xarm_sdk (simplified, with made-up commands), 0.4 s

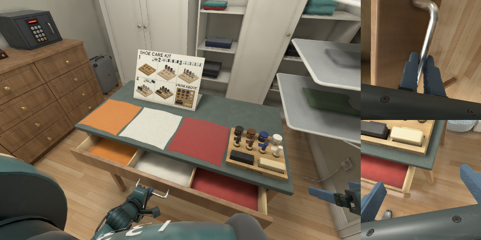R 423 -293 1014, 55 27 -79, 45 -89 0, 110. L 334 246 761, 75 0 -66, -66 -1 -75, 10. Base. Head 20 42. Camera 109 29 1429, 70 25 -67, 34 -94 0
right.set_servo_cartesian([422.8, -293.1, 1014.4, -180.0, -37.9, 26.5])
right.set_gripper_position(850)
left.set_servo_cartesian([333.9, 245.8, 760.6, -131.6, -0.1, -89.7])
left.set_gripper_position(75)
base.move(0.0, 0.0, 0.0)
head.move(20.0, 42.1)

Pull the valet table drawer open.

right.set_servo_cartesian([422.0, -293.6, 1014.8, -180.0, -37.9, 26.5])
left.set_servo_cartesian([292.6, 246.2, 762.6, -131.6, 0.1, -89.9])
left.set_gripper_position(1)
head.move(19.9, 42.0)
